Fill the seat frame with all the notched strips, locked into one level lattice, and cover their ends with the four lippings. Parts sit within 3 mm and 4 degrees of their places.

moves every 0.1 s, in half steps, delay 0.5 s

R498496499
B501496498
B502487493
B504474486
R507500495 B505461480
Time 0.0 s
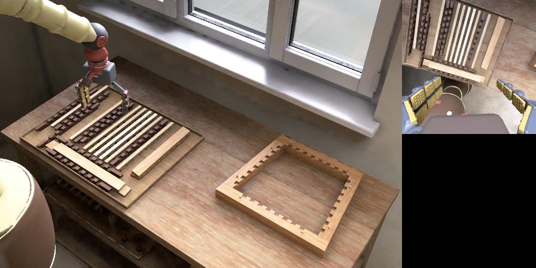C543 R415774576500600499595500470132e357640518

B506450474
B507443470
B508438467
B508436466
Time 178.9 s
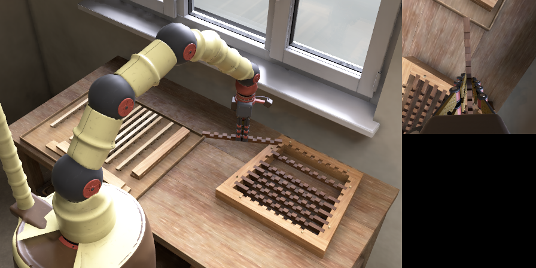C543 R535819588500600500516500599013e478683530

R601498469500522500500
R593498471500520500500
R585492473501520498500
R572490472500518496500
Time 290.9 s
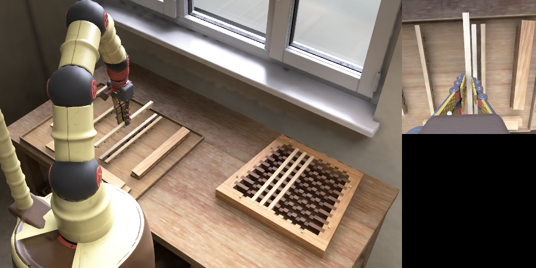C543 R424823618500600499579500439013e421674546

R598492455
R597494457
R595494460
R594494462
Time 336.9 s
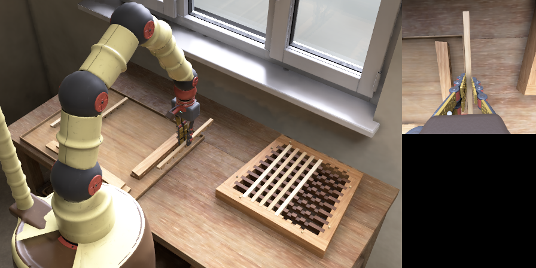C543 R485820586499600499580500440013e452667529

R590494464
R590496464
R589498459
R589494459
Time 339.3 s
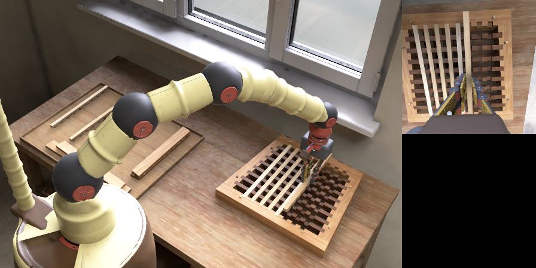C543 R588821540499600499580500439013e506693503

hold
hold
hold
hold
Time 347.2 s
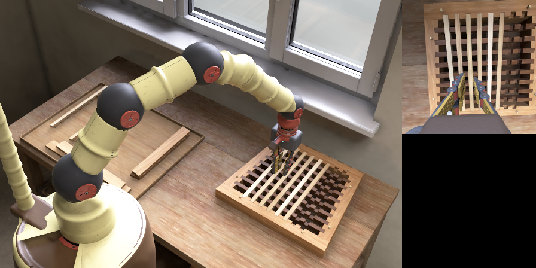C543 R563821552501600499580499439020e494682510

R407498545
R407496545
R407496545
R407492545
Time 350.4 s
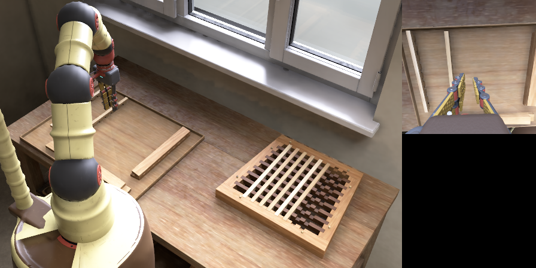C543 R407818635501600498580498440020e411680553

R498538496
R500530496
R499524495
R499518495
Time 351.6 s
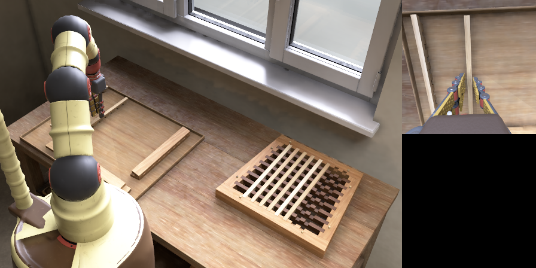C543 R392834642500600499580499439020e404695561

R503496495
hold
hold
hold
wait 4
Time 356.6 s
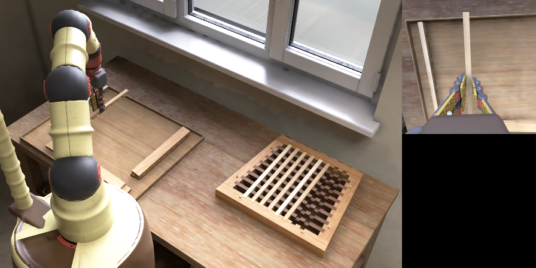C543 R395825641500600500580500439013e405689558

R591498451
R590500453
R591500451
R591492451
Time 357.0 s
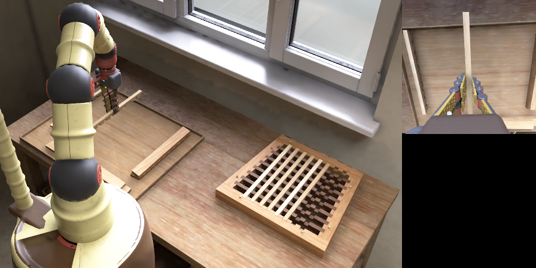C543 R412821632499600500580501439013e414680552

R588490447
R586488444
R586490444
R586492448
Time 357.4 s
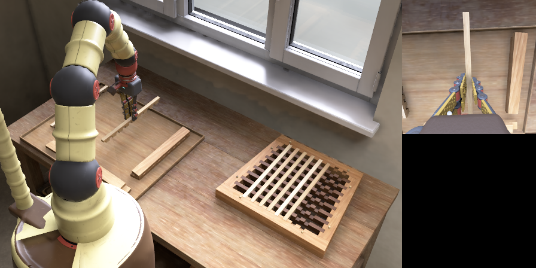C543 R431821622499600500580500439013e424676548

R589496450
R592496449
R594494450
R597494452
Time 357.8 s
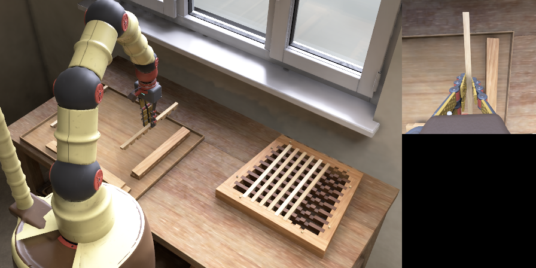C543 R450820611499600500580501440013e434672542

R595494456
R592494456
R592494454
R592496449
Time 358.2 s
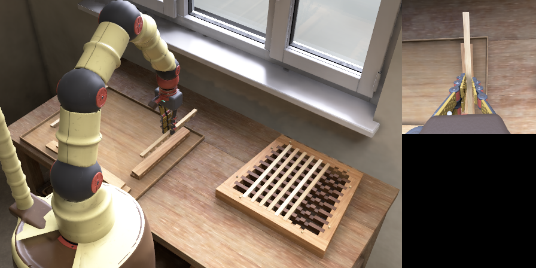C543 R469820600499600500580500439013e444670536

R590498448
R588500447
R587498449
R589496450
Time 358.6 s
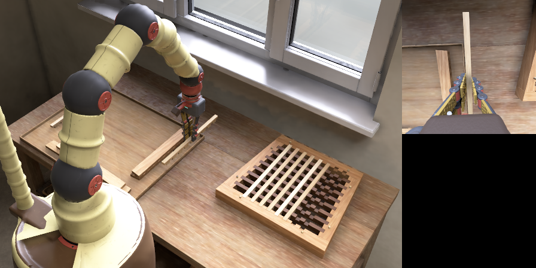C543 R489819591499600500580500439013e454669531

R590494453
R590494453
R590492453
R586490451
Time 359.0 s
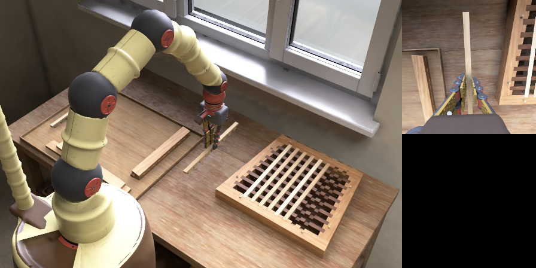C543 R508820580499600500580500439013e465670525

R587492453
R588492456
R592492454
R592494449
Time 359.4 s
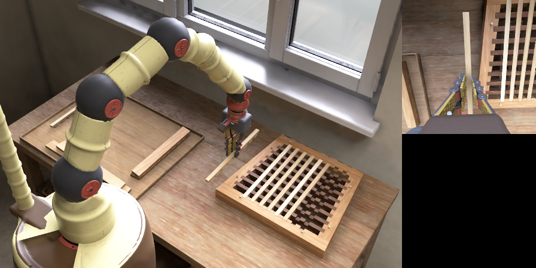C543 R528819570499600500580500439013e474673520

R589494450
R586496451
R585496452
R582498455
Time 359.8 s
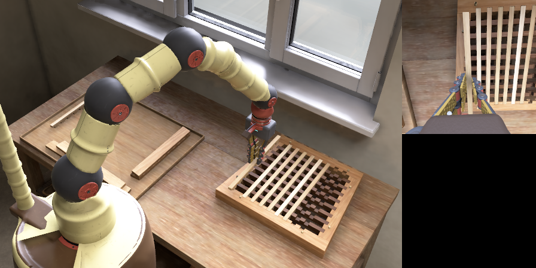C543 R547818561499600500580500439013e484676514

R580496458
R573496462
R566494462
R558494464
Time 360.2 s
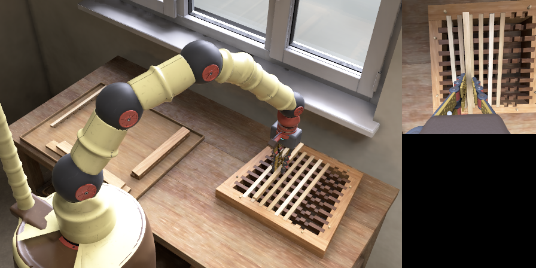C543 R566818550499600500580501439013e494682509

R551496472
R541504477498500499500
R530516485
R519526490
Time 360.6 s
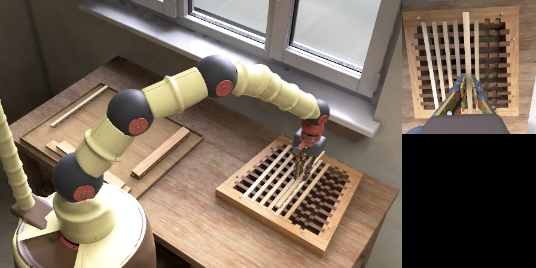C543 R583818541499600499580501440013e503689504

R507528495
R499522497
R497514498
R497508498
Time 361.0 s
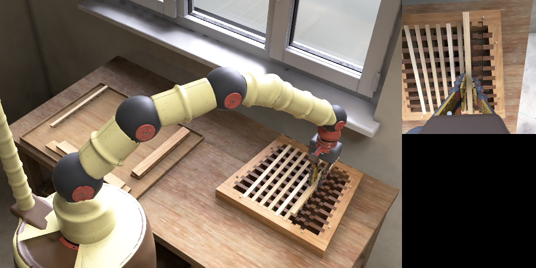C543 R594819535499600499580500440013e509696501

hold
hold
hold
hold
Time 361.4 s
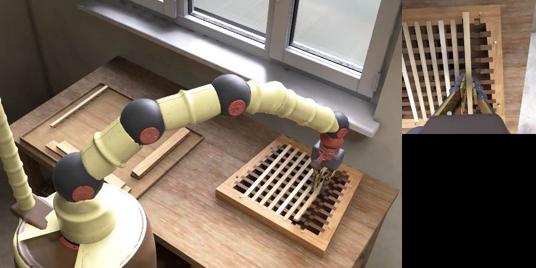C543 R596825535499600499580500439013e512701501

hold
hold
hold
R495496501
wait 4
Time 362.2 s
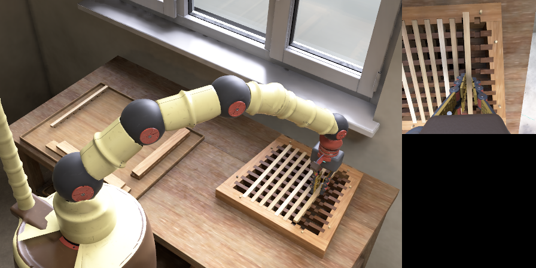C543 R596827534499600499580500439013e512702501

hold
hold
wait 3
R496496500501500498500
R496498500
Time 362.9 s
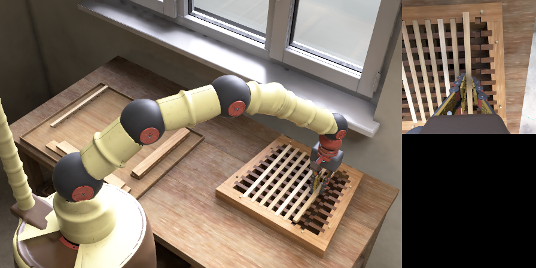C543 R596827535499600499580500439013e512702501

R496498500
R496498500
hold
hold
R496496500
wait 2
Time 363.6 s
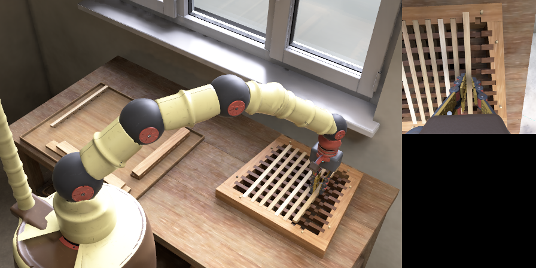C543 R595827535500600499580499439013e512702501

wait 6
R496496500
R495498501
hold
hold
hold
hold
hold
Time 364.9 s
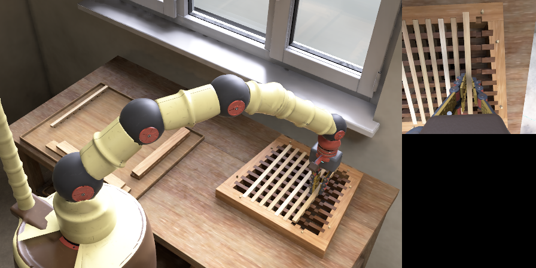C543 R595827535500600499580499439013e512702501

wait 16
R498494499
hold
hold
R497496498
hold
hold
hold
hold
hold
hold
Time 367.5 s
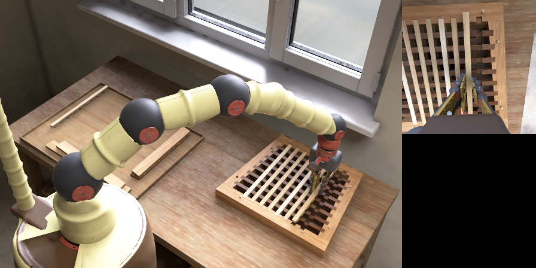C543 R595827535500600499580499439013e512702501

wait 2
R498500499
R498502499
R497504501
R497504501
R496506500
R497504501
R499502502
R498502499
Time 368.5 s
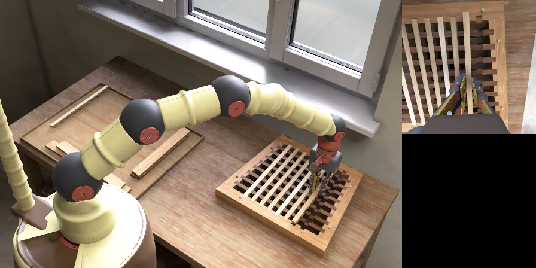C543 R595828535500600499580500440013e512702501

R498502499
hold
R497502501
R497502501
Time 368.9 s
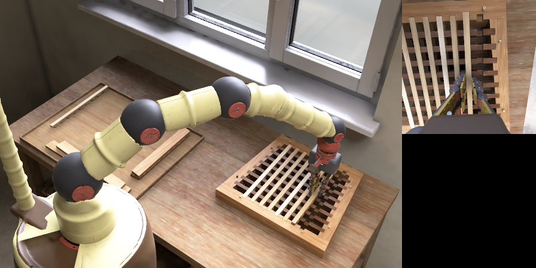C543 R595830535500600499580500439013e512704501

hold
hold
hold
hold
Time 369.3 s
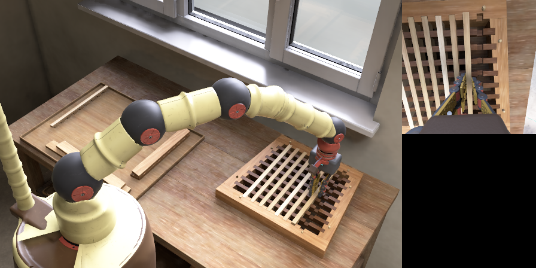C543 R595831535500600499580500439013e513705502

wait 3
R497498498
hold
R497498498503500499500
hold
R495498497501500498500
hold
R496498500
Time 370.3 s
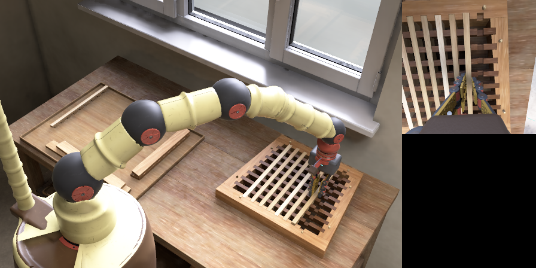C543 R595831535500600499580500439013e513705502

hold
hold
hold
hold
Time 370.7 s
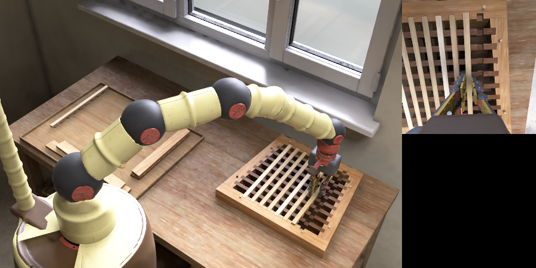C543 R595831535500600500580500439013e512704501

hold
R496498500500500500514
R496498500500500500507
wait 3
R496498500
hold
hold
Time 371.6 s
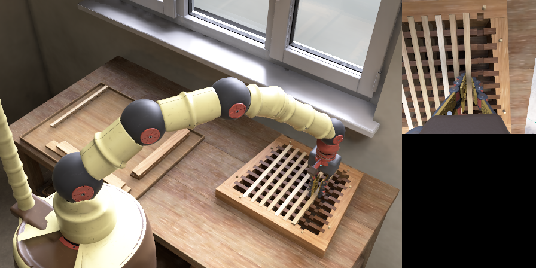C543 R595831535500600500580500439013e512704501

hold
hold
hold
hold
hold
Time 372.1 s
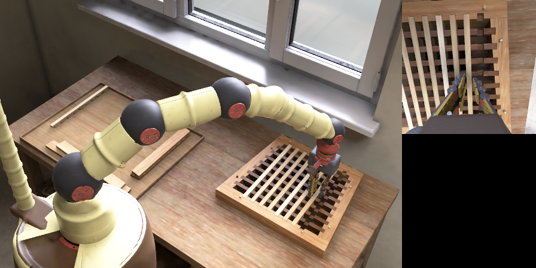C543 R595831535500600500580500439020e512704501

hold
R497490498
R497482498
R497466501
R492454502
R476452509
R458458520
R435472536
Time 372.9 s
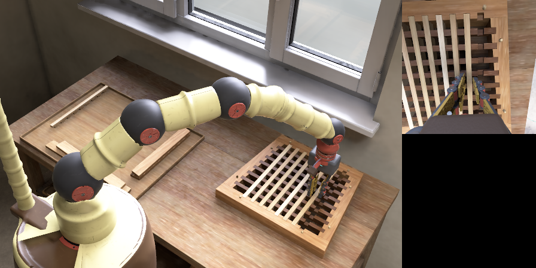C543 R595831535500600500580500439020e512704501

R419484548
R409492549
R409488549
R407492548
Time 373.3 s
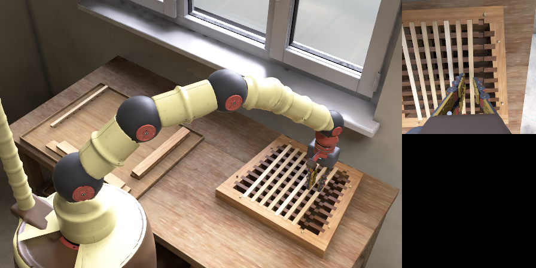C543 R592823536500600500580500439020e509697501

R406496550
R411496550
R415494550
R413494551
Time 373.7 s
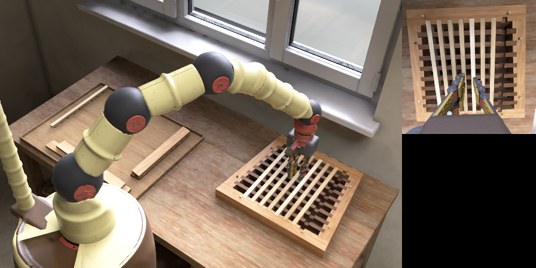C543 R575820546501600500580499439020e501688506

R406496550
R406498550
R410498552
R405496551
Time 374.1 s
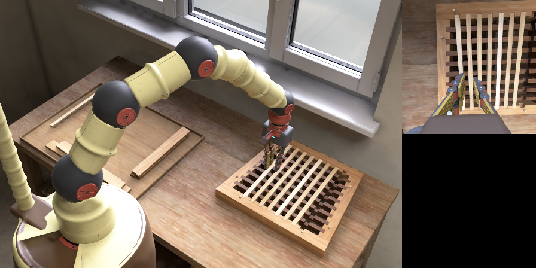C543 R557819557501600500580499439020e491680511

R404492550
R405492549
R405494549
R407494548
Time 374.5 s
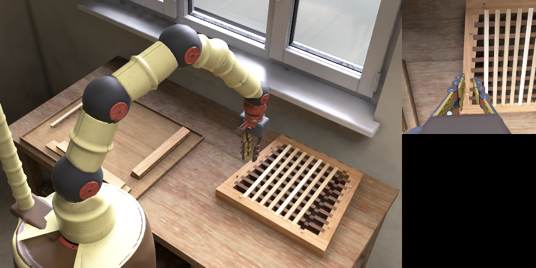C543 R537820568501600500580499439020e481676517

R406494547501498503500
R406494547
R405494549
R404496550
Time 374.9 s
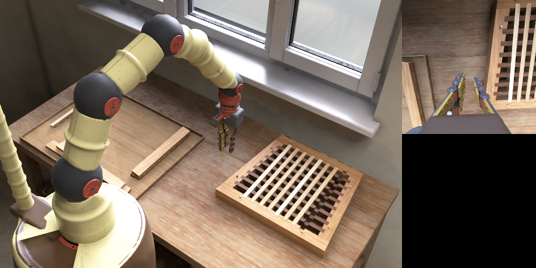C543 R518819579501600500580499439020e471672523

R404498550
R403500548
R404498546
R407498548
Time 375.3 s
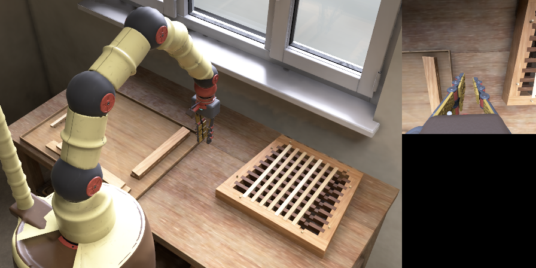C543 R497818590501600499580499440020e460670528

R411498550
R411496550
R412494548
R414492549
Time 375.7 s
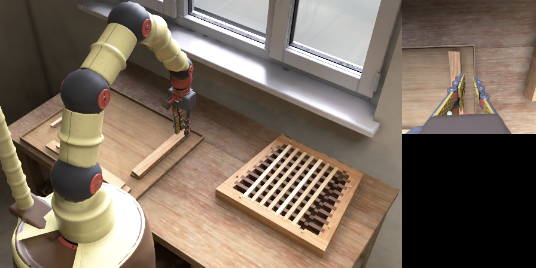C543 R477819601501600499580499440020e449670534

R415494548
R414494545
R410498543
R409498545502498501500
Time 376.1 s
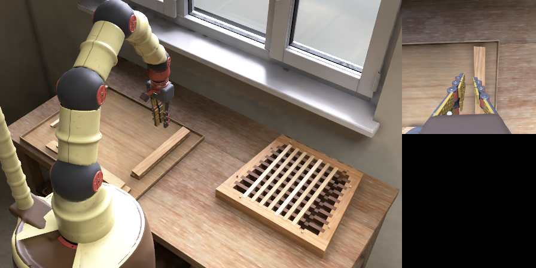C543 R457819612501600499580499440020e439671540

R408496546
R409494549
R411494550
R411496550
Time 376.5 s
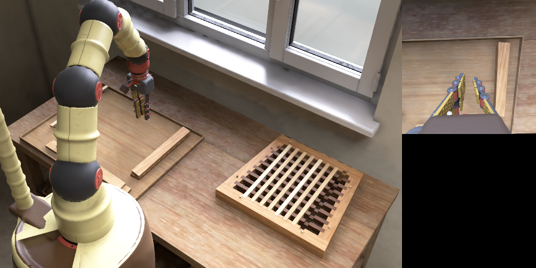C543 R439818622501600499580499440020e429674545

R409496549
R408496546
R409496545
R412494544
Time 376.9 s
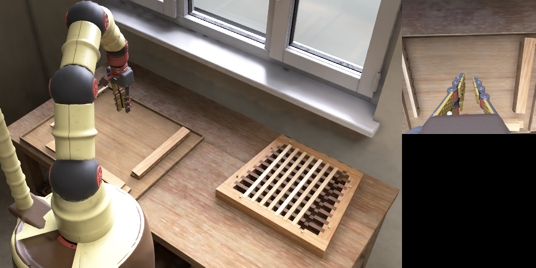C543 R419818633501600499581499441020e419678551

R411492546
R417494544
R424498544
R433508540
